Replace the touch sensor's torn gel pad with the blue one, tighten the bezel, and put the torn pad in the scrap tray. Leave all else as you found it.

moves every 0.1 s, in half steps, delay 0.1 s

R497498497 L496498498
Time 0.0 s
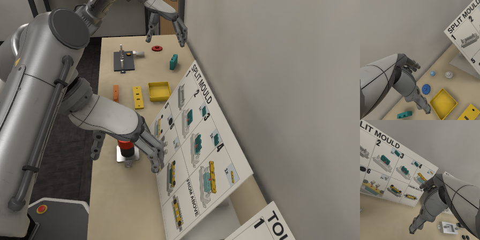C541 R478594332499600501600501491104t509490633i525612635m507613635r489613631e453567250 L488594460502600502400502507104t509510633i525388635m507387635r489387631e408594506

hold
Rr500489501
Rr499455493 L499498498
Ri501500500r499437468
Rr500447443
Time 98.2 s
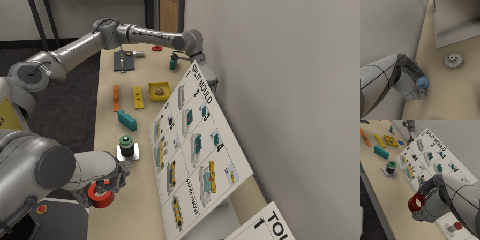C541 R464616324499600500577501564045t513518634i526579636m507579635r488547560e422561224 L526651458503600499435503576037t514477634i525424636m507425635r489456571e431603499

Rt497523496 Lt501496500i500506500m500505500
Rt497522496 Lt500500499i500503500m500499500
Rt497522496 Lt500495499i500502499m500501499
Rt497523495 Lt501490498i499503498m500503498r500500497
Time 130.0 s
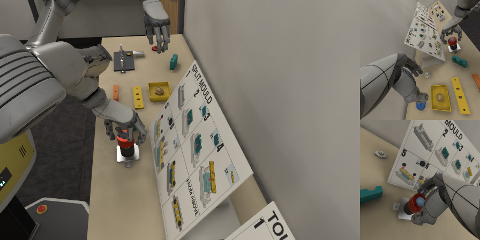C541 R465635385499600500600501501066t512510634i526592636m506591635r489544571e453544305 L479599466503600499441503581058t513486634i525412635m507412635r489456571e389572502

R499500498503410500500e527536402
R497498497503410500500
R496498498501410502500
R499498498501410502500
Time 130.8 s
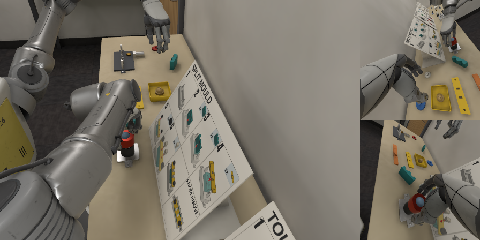C541 R465635383500600499537501593066t512510634i526592636m506591635r489544571e464567276 L479599466503600499441503581058t513486634i525412635m507412635r489456571e389572502

R499500498501498502500
hold
R499498498
Rt500501500m500499500
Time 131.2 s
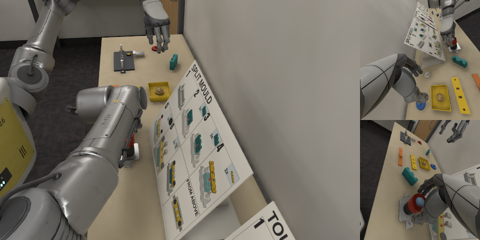C541 R465635383499600499534501594066t512510634i526592636m506591635r489544571e464569275 L479599466503600499441503581058t513486634i525412635m507412635r489456571e389572502

Rt501505500i500496500m500496500
Rt501506500i500495500m500495500
Rm500495500
Rt501504500i500495500m500495500
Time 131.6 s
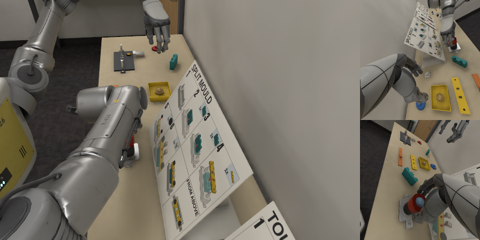C541 R465635383499600500534501594056t513515634i526587636m506587635r489544571e464569275 L479599466503600499441503581058t513486634i525412635m507412635r489456571e389572502

Rt501504500i500495500m500495500
Ri500495500m500495500
Rt500499500i500495500m500495500
Ri500494500m500495500
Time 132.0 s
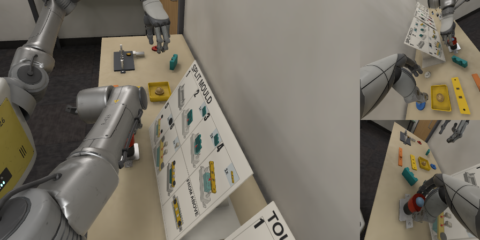C541 R465635383499600500535501594049t513516634i526581636m506581635r489544571e464569275 L479599466503600499441503581058t513486634i525412635m507412635r489456571e389572502

Ri500494500m501500500
Rt500507500i500497499m500498499
Rt501516499i499494499m500494498r500500497
Rt502523496i499491498m499490497
R496498498500512500500t501522496i499489498m500489497r500500497e494480508
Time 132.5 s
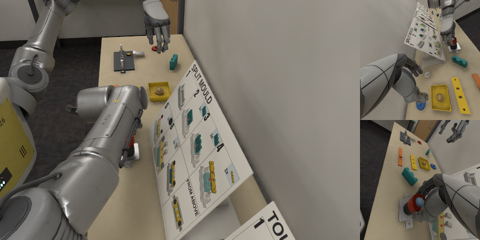C541 R465635383499600500535501594046t513518634i526580636m507579635r489544570e464568275 L479599466503600499441503581058t513486634i525412635m507412635r489456571e389572502

R497498500500528500500t502522496i498487498m500487497r500500497
R497500500500548500500t501522496i498487497r500500497
R496500498499566498500t501522496r500500497
R497500497499578498500t501523495r500501497
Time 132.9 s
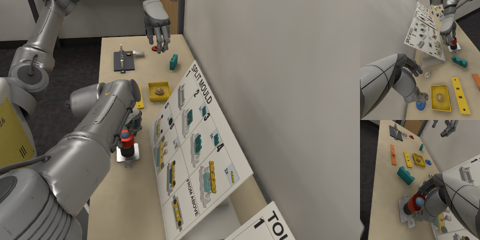C541 R465635383498600500557501582045t513518634i526579636m507579635r489544566e460557282 L479599466503600499441503581058t513486634i525412635m507412635r489456571e389572502

R497500497499580498500t501523496r500501497
R497498497499580498500t501523496r500501497
R496498498499580498500t501523496m500489497e474456593
R496500498499580498500t501523496r500501498
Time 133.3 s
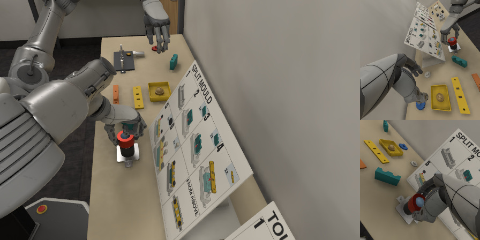C541 R465635384498600501593501537045t513518634i526579635m507579635r489545562e454545298 L479599466503600499441503581058t513486634i525412635m507412635r489456571e389572502

R496500498499580498500t501523496
R496500498499580498500t501523495r500501499
R496500498499582498500t501523495
R496500498499582498500t501523496e483502579
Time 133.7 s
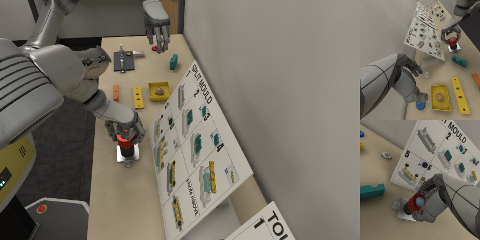C541 R465635385499600501598501479045t513518634i526579635m507579635r489546560e450543315 L479599466503600499441503581058t513486634i525412635m507412635r489456571e389571502

R497500500499580498500t501523496
R497500500499580498500t501523496
R497500500500578500500t501523495
R497500500500568500500t501523495m499488496
